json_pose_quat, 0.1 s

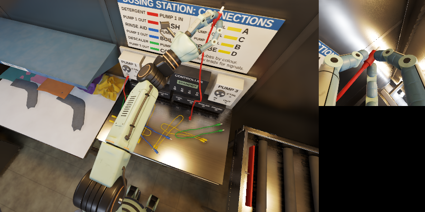R 658 -120 1643, 73 -51 46, -68 -59 43, 13, tips 0 -15 146, 12 6 145, -14 8 146. Base. Camera 199 -141 1909, 44 20 -88, 38 -93 -2
{"arm": {"position": [0.658, -0.120, 1.643], "rotation": [0.450, 0.521, -0.029, 0.725], "gripper": 0.013, "thumb": [0.000, -0.015, 0.146], "index": [0.012, 0.006, 0.145], "middle": [-0.014, 0.008, 0.146]}, "base": [0.000, 0.000, 0.000]}

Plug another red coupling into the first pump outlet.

{"arm": {"gripper": 0.000, "thumb": [0.000, -0.012, 0.145], "index": [0.012, 0.005, 0.145], "middle": [-0.011, 0.005, 0.144]}}
